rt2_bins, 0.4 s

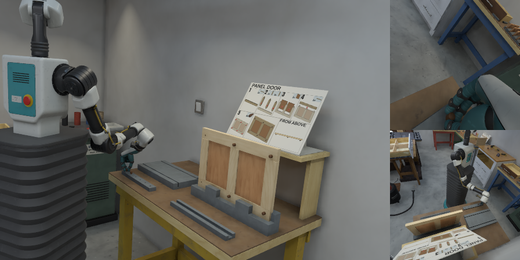R 490 -109 27, 0 0 -100, 1 100 0, 2, tips 15 35 124, 24 55 126, 6 49 125, -10 40 64, -21 40 58. Base. Camera -1019 -1048 607, 92 34 -19, 36 -93 8

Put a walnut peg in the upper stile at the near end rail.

0 126 114 159 113 122 135 255 127 124 130 128 128 128 128 130 129 128 128 125 128 128 126 128 128 128
